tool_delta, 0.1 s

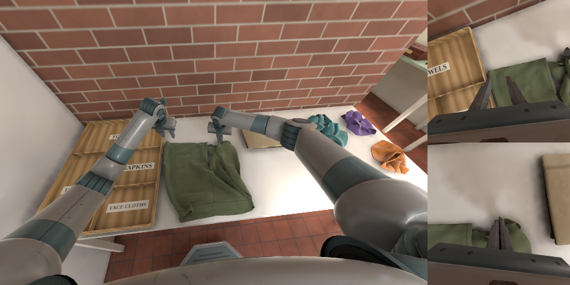R 40 732 615, 4 97 24, 99 0 -15, 2. L -246 626 560, -3 95 31, 100 6 -6, 43. Base. Head -7 51. Camera 1565, 0 78 63, 100 0 0

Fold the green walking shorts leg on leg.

R513516474501499500498 L500500499 B500500500
